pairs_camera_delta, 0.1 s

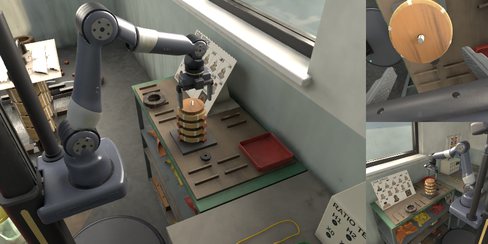R 48 -82 1129, 4 78 63, 92 -28 28, 110. Base. Camera 881, -4 -78 -62

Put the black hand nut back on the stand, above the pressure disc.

position x=+21 y=+36 z=-37 rotation rx=-0.4 ry=-0.2 rz=+0.3 grip=-40 | base forward=+0 left=+0 turn_left=+0.0
